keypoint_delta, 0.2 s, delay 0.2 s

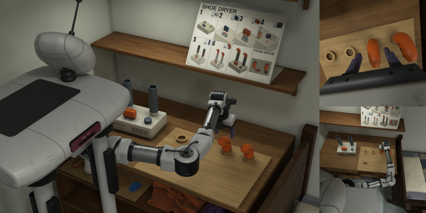R 252 1108 1637, 18 95 27, 85 -1 -53, 65. Base. Camera 2064, -2 51 86, 100 3 0

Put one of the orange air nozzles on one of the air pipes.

R507533508500499503499500502
